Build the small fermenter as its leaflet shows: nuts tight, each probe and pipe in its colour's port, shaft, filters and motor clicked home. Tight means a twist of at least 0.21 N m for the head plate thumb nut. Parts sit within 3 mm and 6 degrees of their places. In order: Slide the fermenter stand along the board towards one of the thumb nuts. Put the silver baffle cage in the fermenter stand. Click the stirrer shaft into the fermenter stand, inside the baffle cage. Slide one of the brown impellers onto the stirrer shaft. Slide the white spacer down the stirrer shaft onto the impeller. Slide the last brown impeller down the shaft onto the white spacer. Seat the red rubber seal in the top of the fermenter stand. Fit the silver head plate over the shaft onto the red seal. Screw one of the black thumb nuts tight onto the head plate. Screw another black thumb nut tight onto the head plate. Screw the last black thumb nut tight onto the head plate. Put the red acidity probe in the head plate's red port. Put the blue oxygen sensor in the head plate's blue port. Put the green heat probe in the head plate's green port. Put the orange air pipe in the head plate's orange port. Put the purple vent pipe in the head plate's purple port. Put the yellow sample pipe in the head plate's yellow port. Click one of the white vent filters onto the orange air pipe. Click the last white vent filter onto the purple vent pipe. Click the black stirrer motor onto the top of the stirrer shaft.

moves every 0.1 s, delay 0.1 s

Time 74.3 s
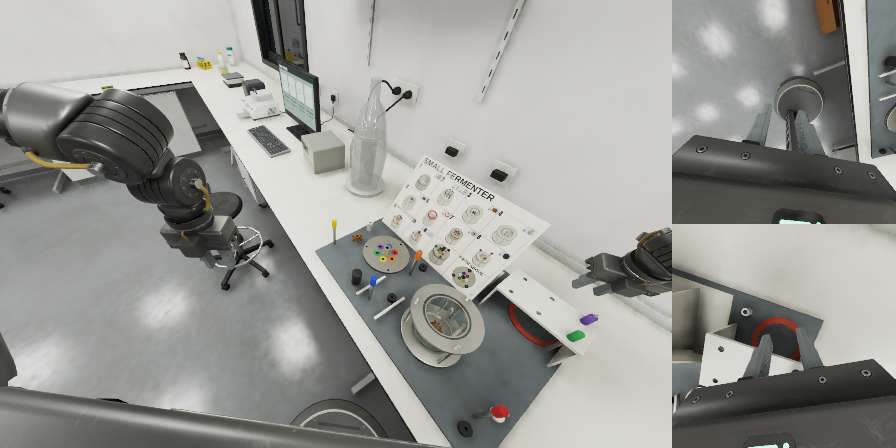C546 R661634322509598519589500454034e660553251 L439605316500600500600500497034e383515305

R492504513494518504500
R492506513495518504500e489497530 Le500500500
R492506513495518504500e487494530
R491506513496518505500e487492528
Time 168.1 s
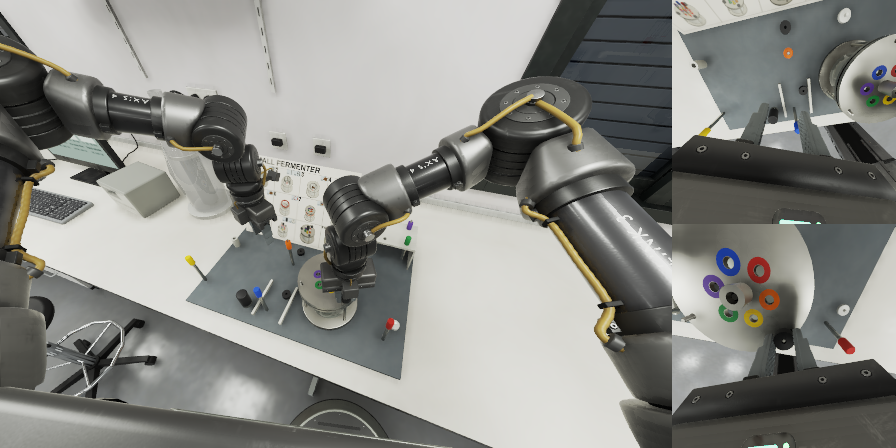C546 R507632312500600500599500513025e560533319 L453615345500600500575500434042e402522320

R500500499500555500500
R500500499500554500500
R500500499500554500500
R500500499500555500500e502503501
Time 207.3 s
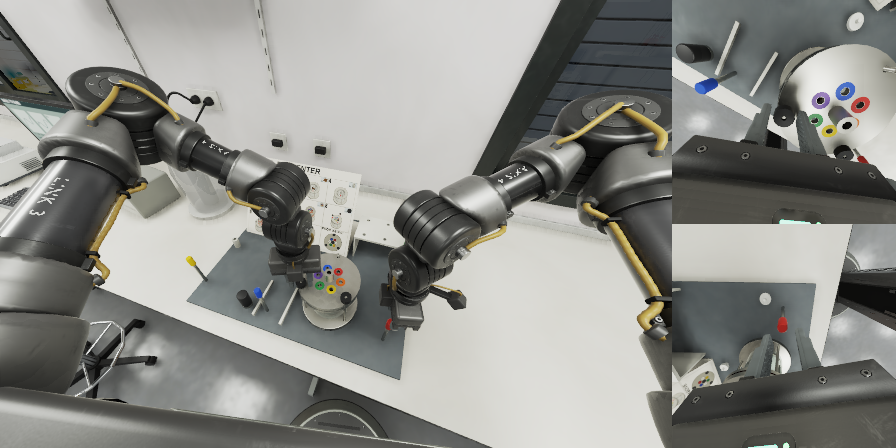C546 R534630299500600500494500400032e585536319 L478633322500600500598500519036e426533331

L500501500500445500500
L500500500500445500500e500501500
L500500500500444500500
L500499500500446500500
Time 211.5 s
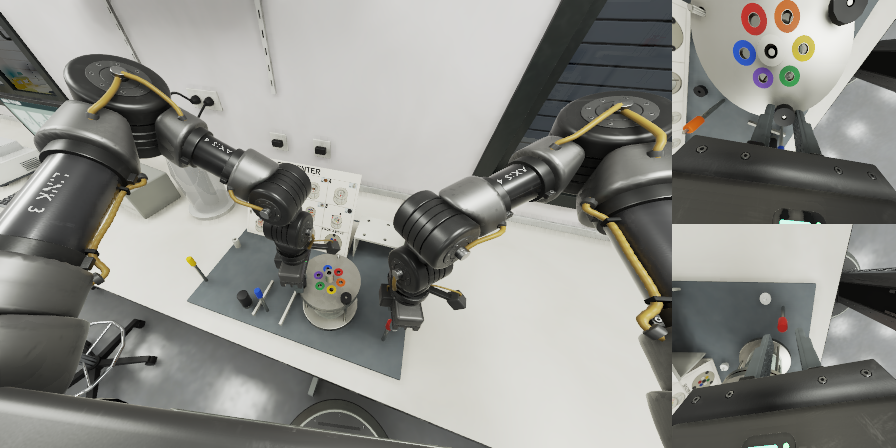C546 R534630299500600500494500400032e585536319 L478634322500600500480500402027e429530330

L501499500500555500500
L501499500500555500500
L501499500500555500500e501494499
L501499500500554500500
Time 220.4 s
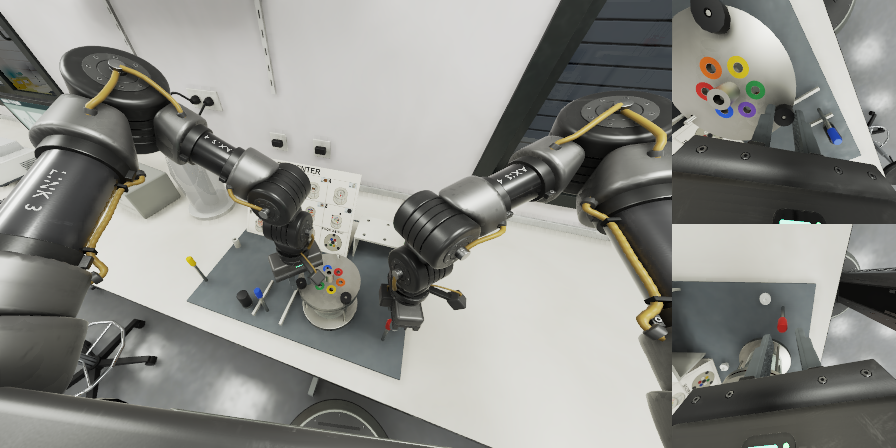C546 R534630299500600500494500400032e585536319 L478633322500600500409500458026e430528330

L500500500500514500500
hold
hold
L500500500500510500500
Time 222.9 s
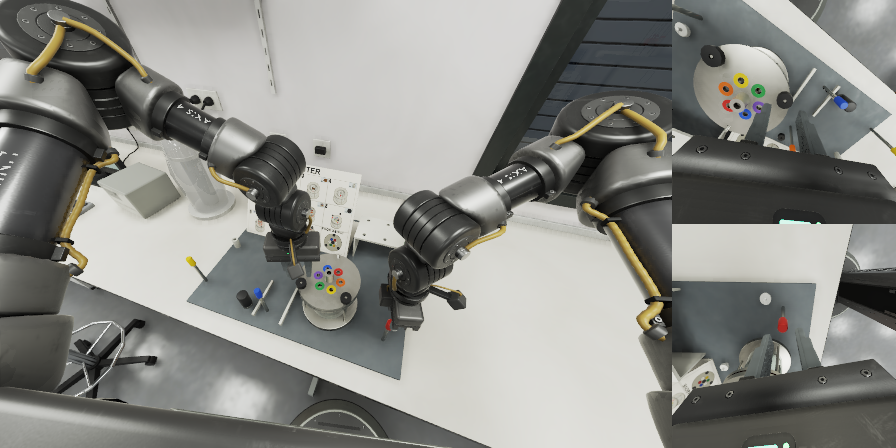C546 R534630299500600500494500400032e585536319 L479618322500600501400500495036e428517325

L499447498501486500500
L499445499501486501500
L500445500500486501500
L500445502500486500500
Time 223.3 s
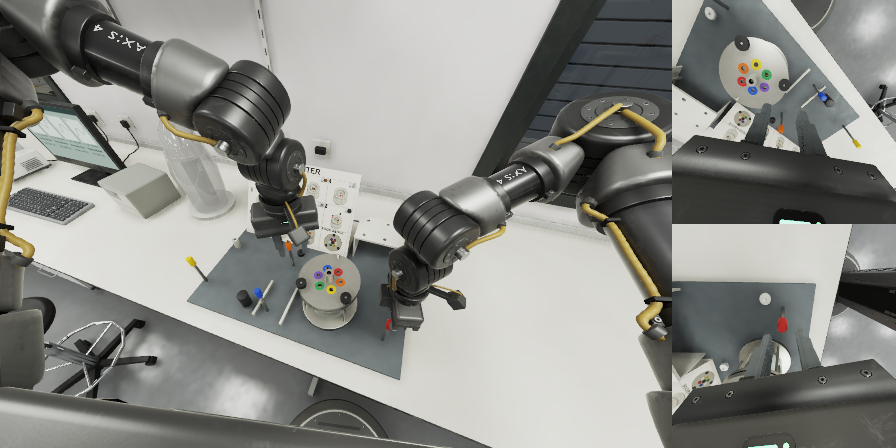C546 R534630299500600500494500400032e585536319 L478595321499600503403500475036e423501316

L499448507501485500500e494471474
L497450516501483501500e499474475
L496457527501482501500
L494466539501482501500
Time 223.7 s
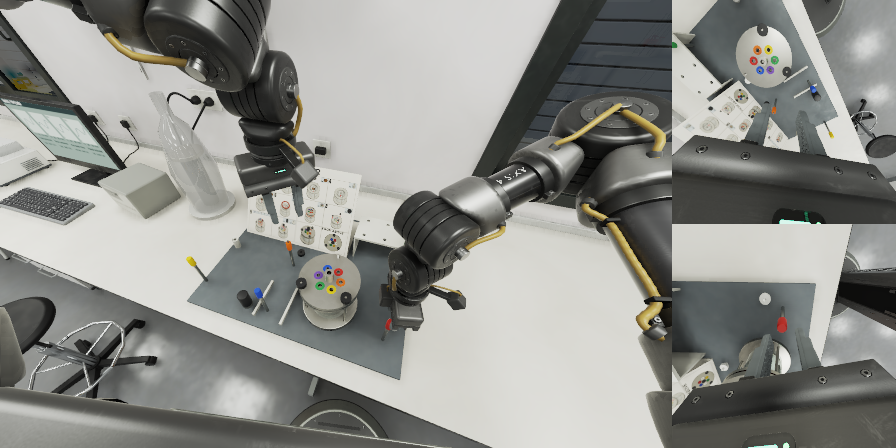C546 R534631299500600500494500400032e585536319 L478575325499600504410501456036e420488305

L491479548501483501500
L489490554501484501500
L489498555501485501506
L489504555501485502500e530505509
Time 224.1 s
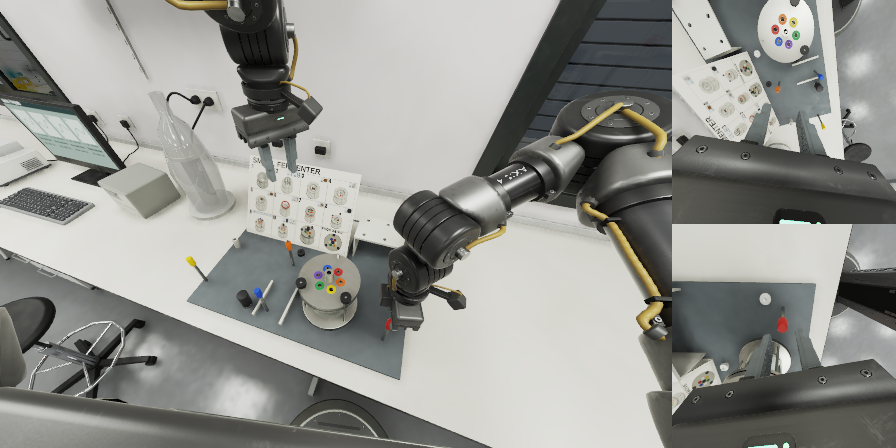C546 R534630299500600500494500400032e585536319 L473564346497600504426500432036e425486304

L490512551502484502500e531509512
L491522547502483502500
L492535538502483502500
L493547527502483502500
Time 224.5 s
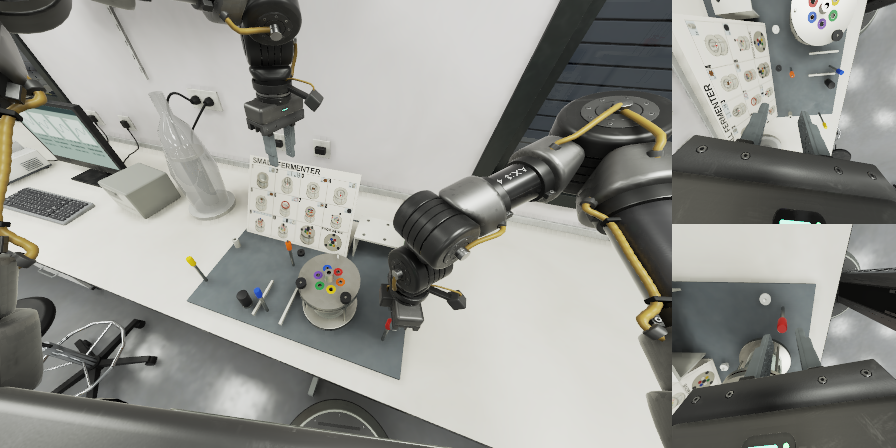C546 R534630299500600500494500400032e585536319 L469570367494600503445499416042e436491310

L495554516501483501500e497537527
L498557507501484501500
L500557502501486501500
L501555499501487501500
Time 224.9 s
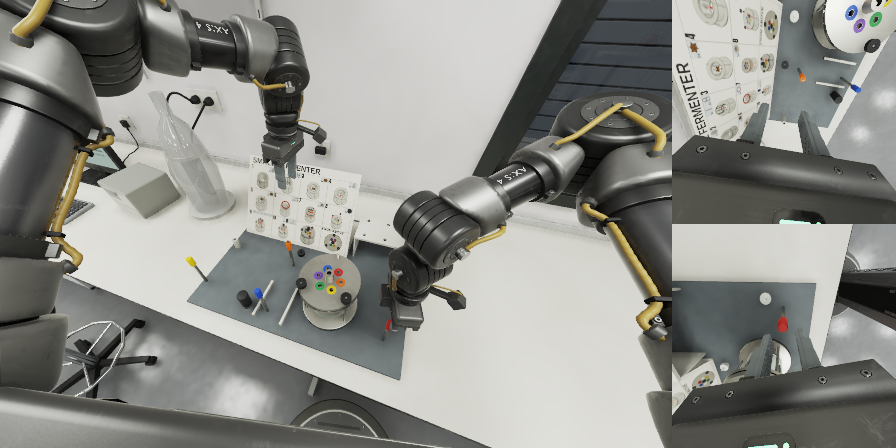C546 R534630299500600500494500400032e586536319 L468593372491600503467499406042e437506320

L500554499501487501500
L500554501501486501500
L499556501501486501500
L498556501501486501500
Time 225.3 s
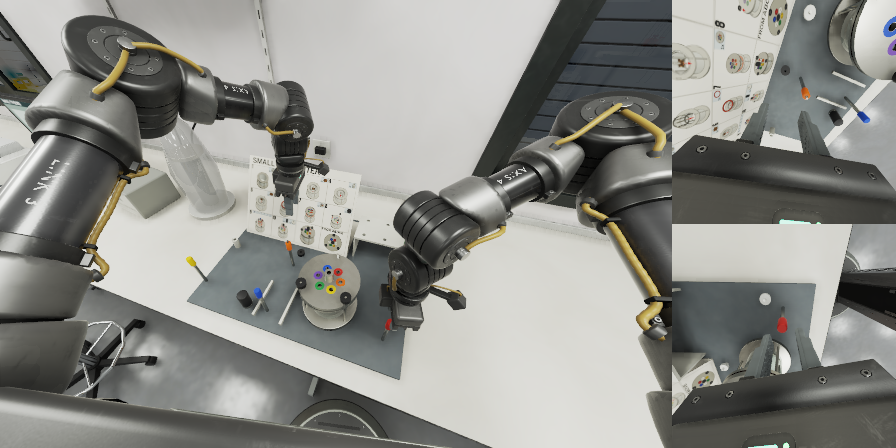C546 R534630299500600500494500400032e585536319 L468616373489599501487500401042e436521328

L498556500500487501500
L499556499500487501500
L500556498500486501500
L501553498501486501500
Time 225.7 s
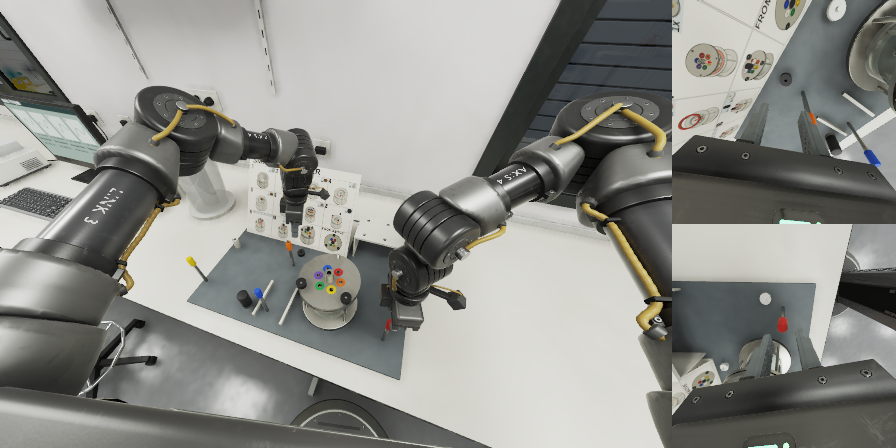C546 R534630299500600500494500400032e585536319 L467641373487599498507499400042e439539333

L501547499501489501500e507545503
L500535499500492501500e506537500
L499521499500494500500e502521499
L500508500e501507500
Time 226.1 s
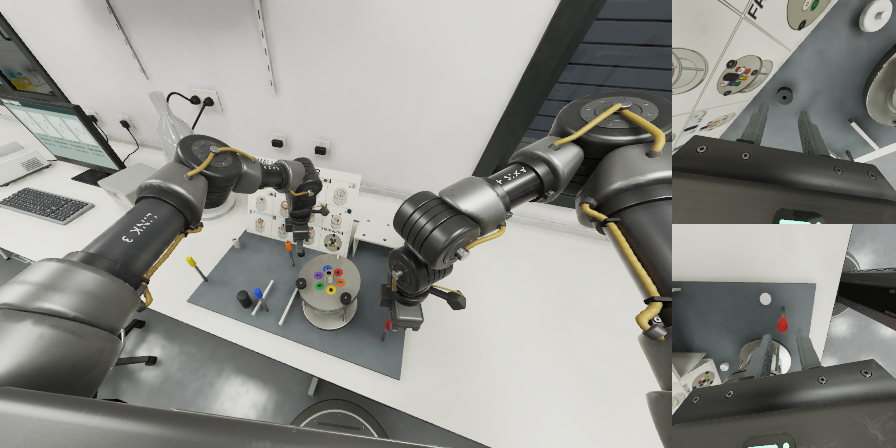C546 R534631299500600500494500400032e585536319 L467659372486599496522499403042e443557334

Le500502501
hold
hold
L500508501
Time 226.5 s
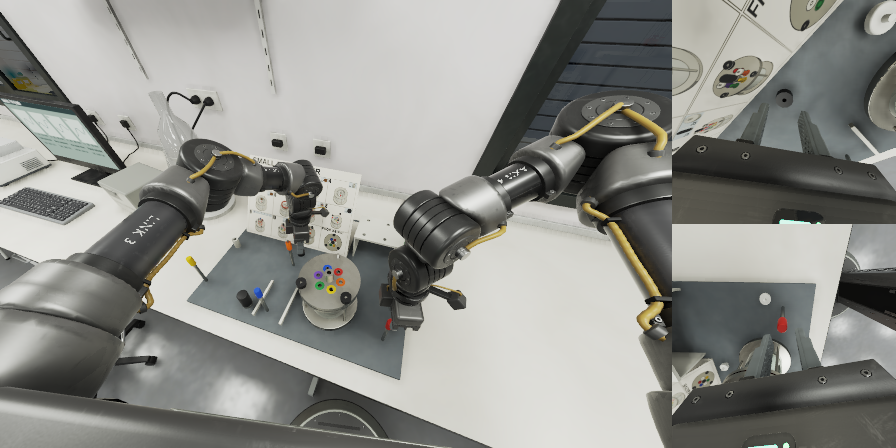C546 R534630299500600500494500400032e585536319 L467659372487599497524500403042e443559334

L501516502
L501518501
L502516501
L502514501
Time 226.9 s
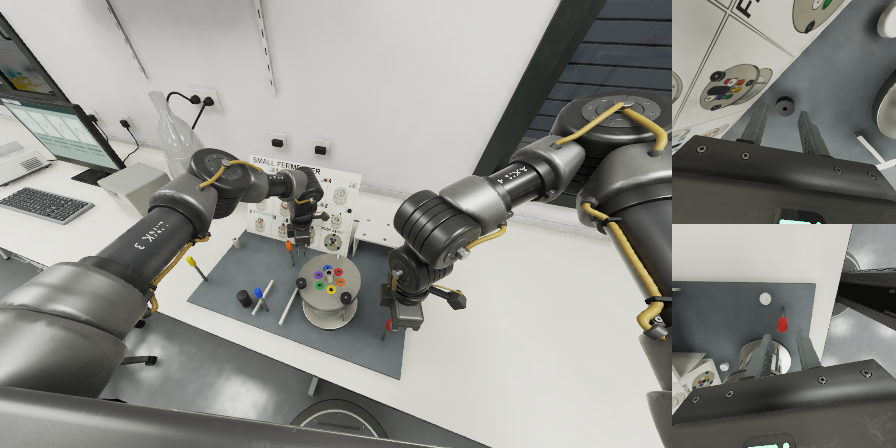C546 R534630299500600500494500400032e585536319 L468665373487599496524500403042e445563333

L501512500
L500506500
hold
L500500500
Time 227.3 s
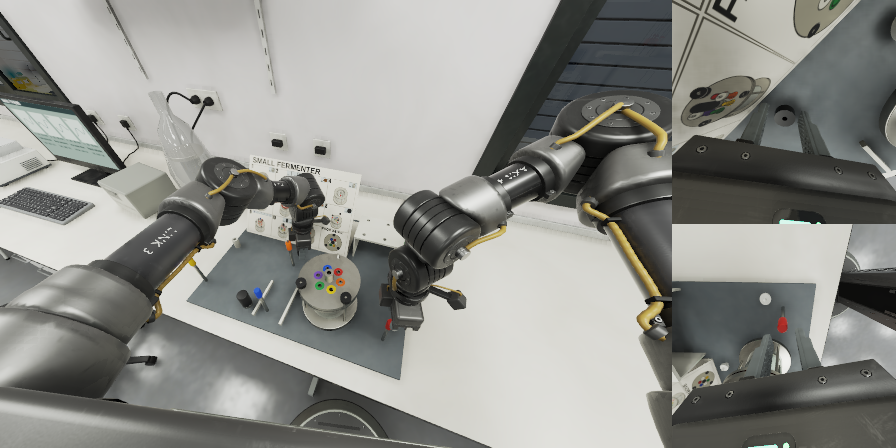C546 R534630299500600500494500400032e585536319 L468669373487599497523500403042e447567333

L500500500500500500460
L500500499500500500460
L500500499500500500460
L500500500500500500462
hold
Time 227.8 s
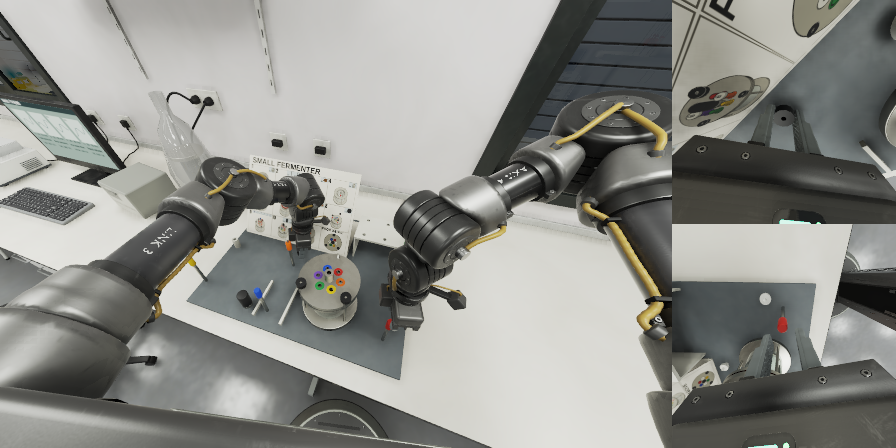C546 R534630299500600500494500400032e585536319 L468669373487599497524500403026e447567333

hold
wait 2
L500493500
L500482499
L500473499
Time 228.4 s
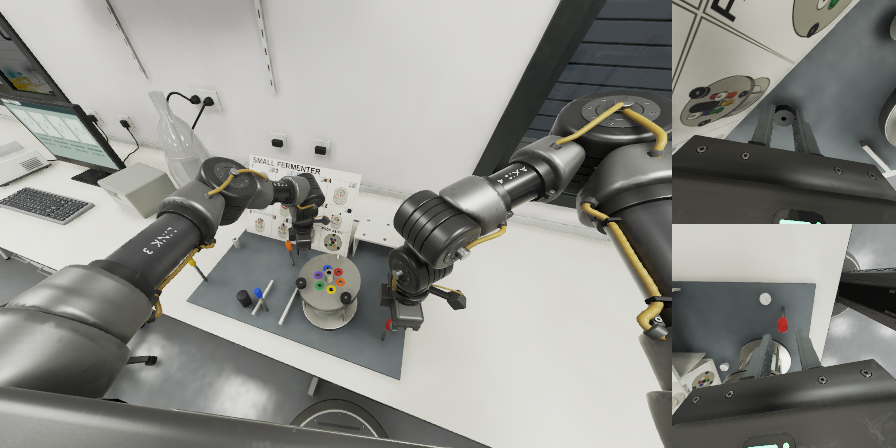C546 R534630299500600500494500400032e585536319 L468668373487599497523500403025e447567333

L500470499
L500476500
L500488500
hold
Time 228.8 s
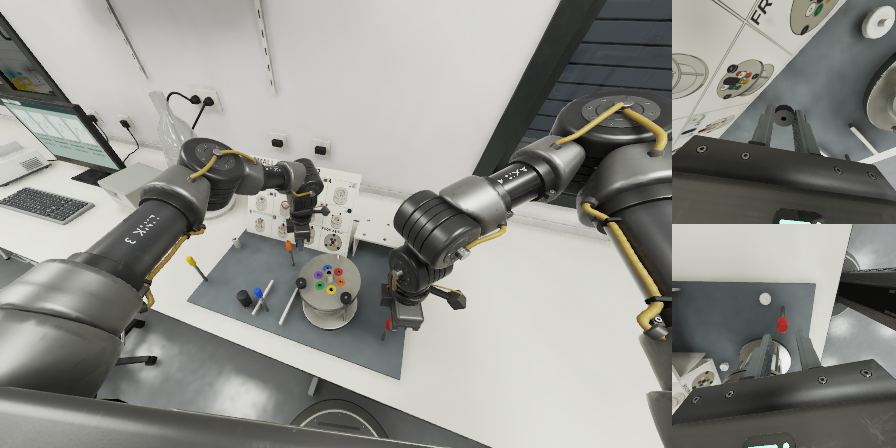C546 R534630299500600500494500400032e585536319 L468657373487599497523500403025e443558334

L500500500
hold
L501497498500498500500
L504492495500495500500
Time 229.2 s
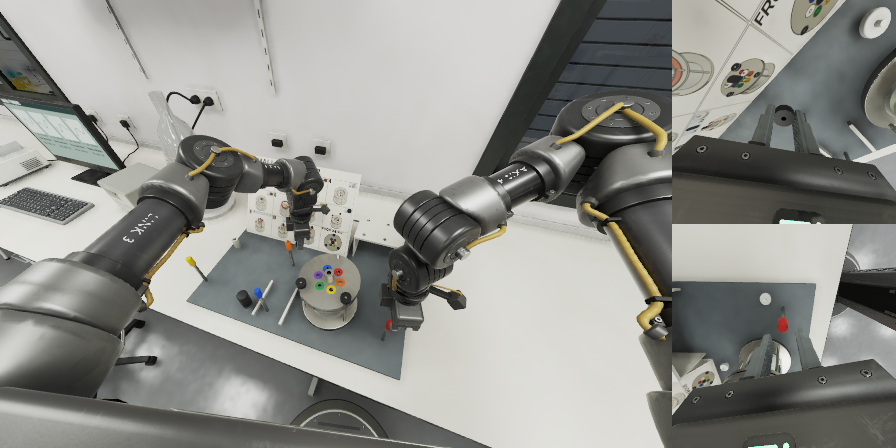C546 R534630299500600500494500400032e585536319 L468657373487599496523500403025e443558334

L509485492500491500500
L513478488500486500500
L516473485500483500500
L517472484500482500500e502479499
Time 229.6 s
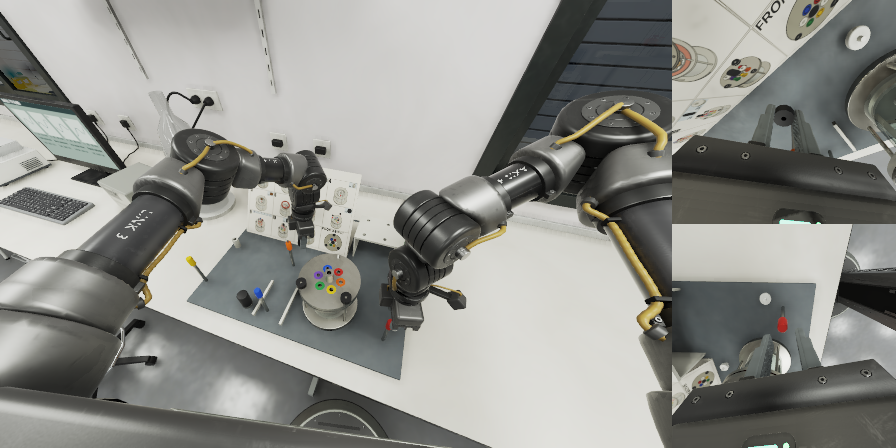C546 R534630299500600500494500400032e585536319 L472651370487599495536500407025e443554334

L517471484500482500500e506474498
L516472485499483500500e505477498
L517472485499482500500e506477497
L518475485499482500500e507477496
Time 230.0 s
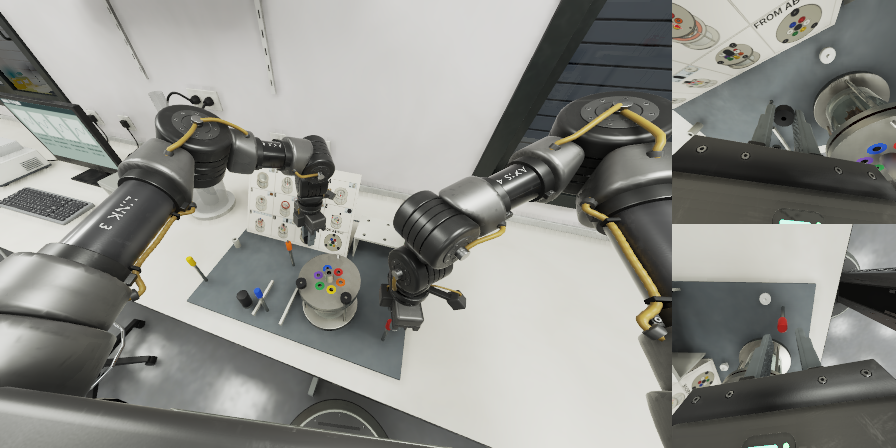C546 R534631299500600500494500400032e585536319 L479639363489599492559500419025e443545333

L520477484500482500500e508479496
L521480483500482500500e508482496
L522483482500482500500e509485496
L523487481499482500500e509491497
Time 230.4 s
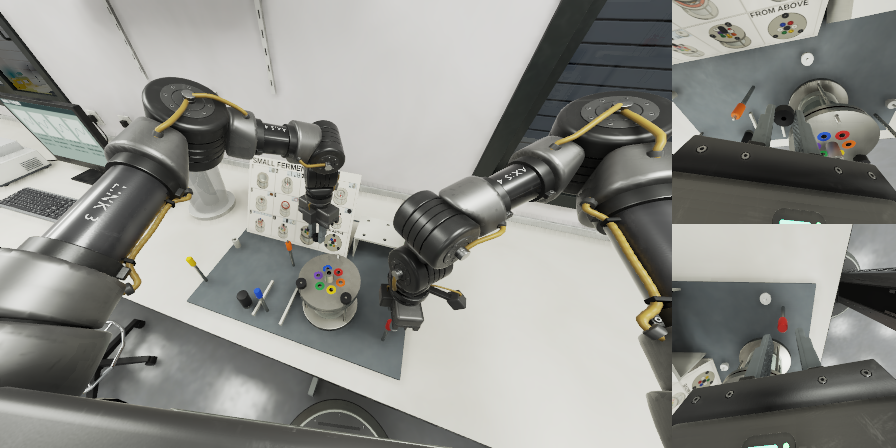C546 R534630299500600500494500400032e585536319 L487629357491599489579500438025e447536332

L524490480499482500500e508496498
L524494479500483500500e510494497
L521497482500485500500e510494497
L516498487500489500500
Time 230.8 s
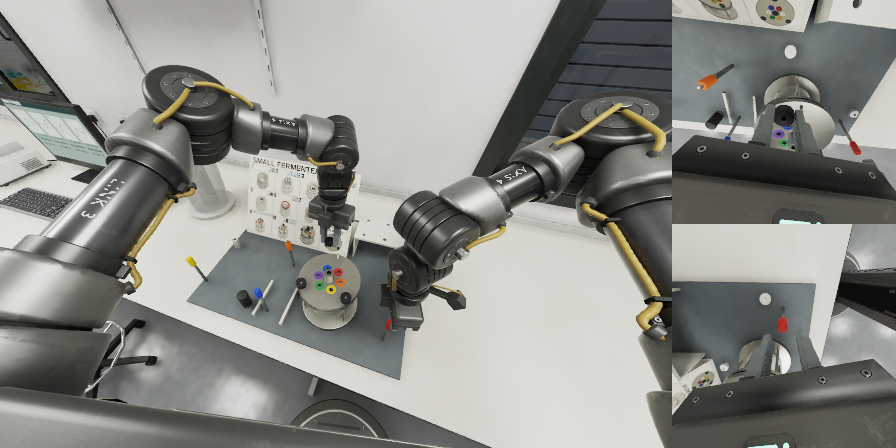C546 R534630299500600500494500400032e585536319 L498625348494599487592500461025e451532330

L510499492500493500500
L504500496
hold
hold
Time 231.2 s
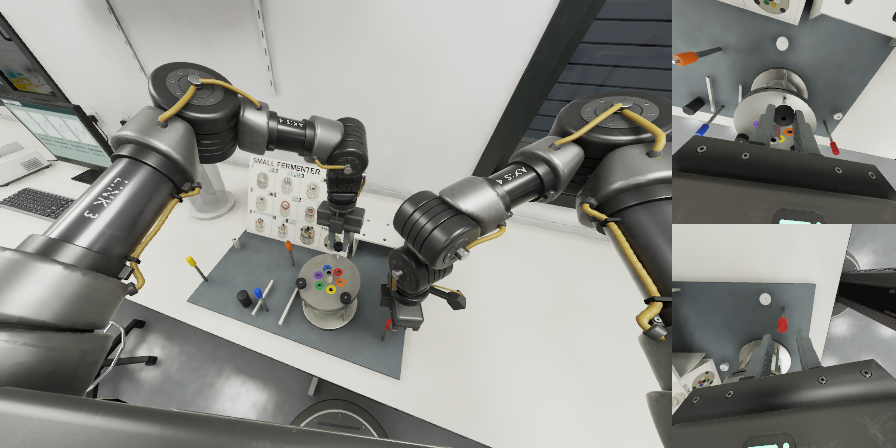C546 R534631299500600500494500400032e585536319 L502624344496599487596500472025e453532330

hold
hold
L500505499
L500511499
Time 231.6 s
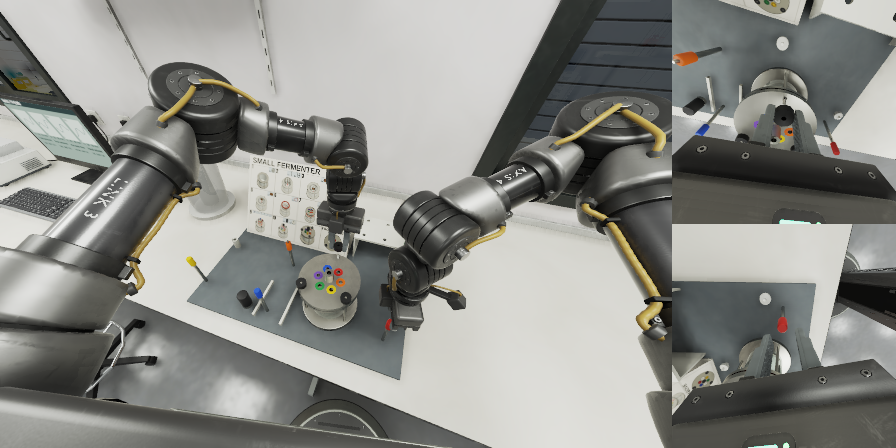C546 R534630299500600500494500400032e585536319 L502624344496599487596500472025e453532330

L499512500
L499510500
L500508500
L500507500
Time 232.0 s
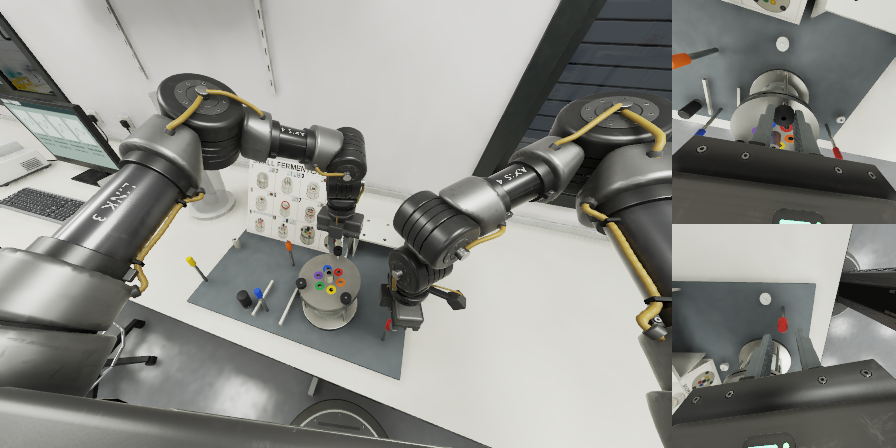C546 R534631299500600500494500400032e585536319 L502629344496599487596500472025e453535331

L500505499
hold
hold
hold
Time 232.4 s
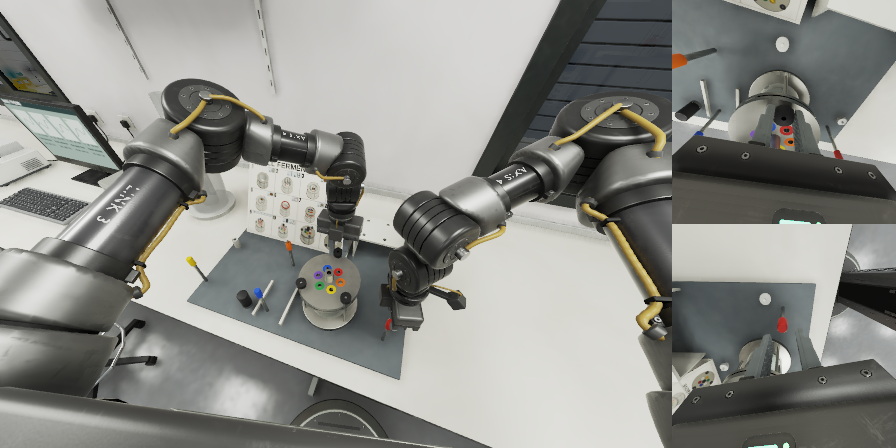C546 R534631299500600500494500400032e585536319 L502631344496599487596500472025e453537331

hold
L501503500
L501506500
L500505500
L500502501500500499514
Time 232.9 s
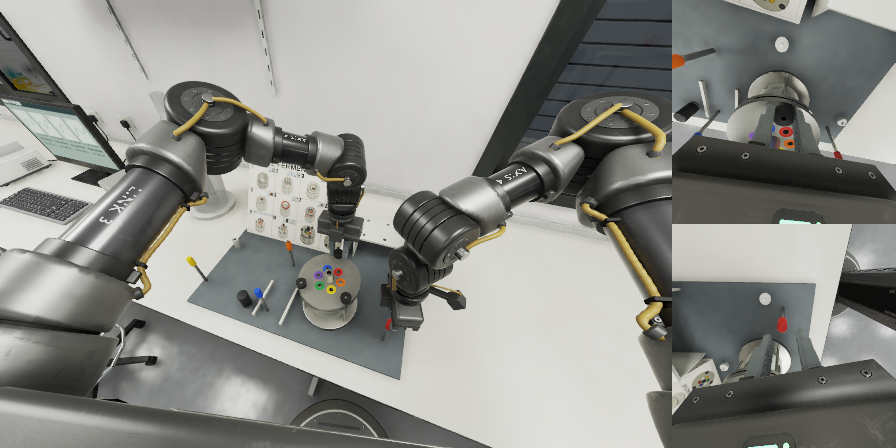C546 R534630299500600500494500400032e585536319 L502632344496599487596500472025e454538331

L500500501500500500513
L500500500500500500500
hold
L500500500
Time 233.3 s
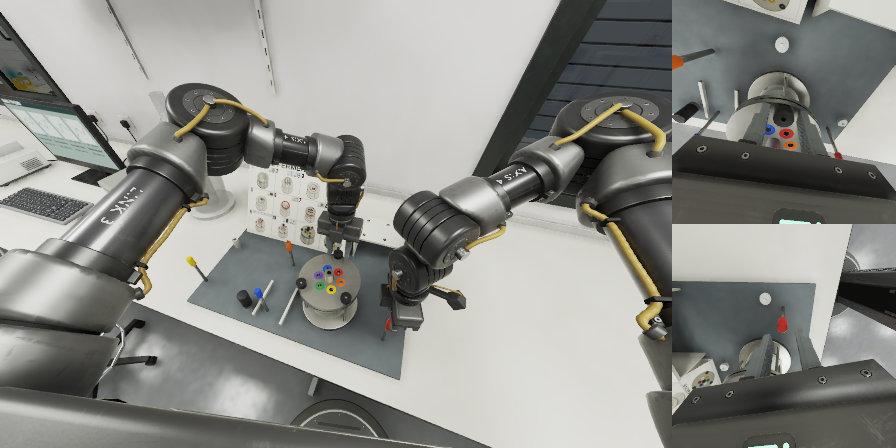C546 R534631299500600500494500400032e585536319 L502633344496599486596500472038e453538331

L500500500504500499500
L500500500508500498500
L500500499509500497500
L499500500508497497500
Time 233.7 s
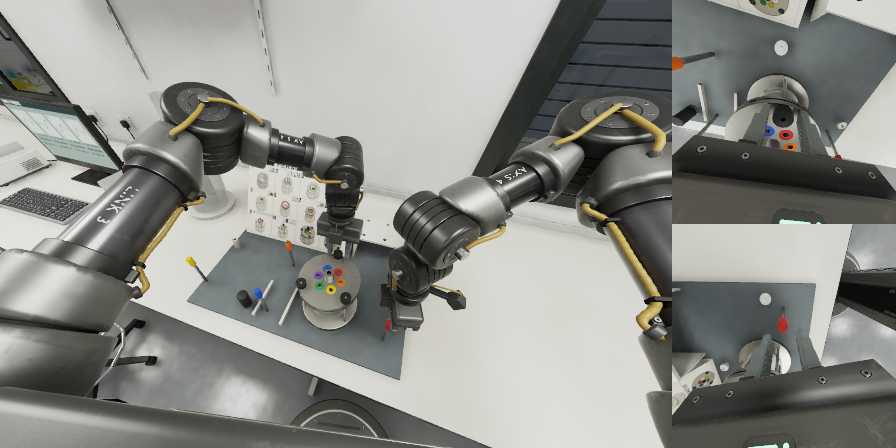C546 R534631299500600500494500400032e585536319 L502633344497600492596500472038e451537331

L499500500505479499500
L500500500502459500500
L501500500500449500500
L500501500500449500500e498504501
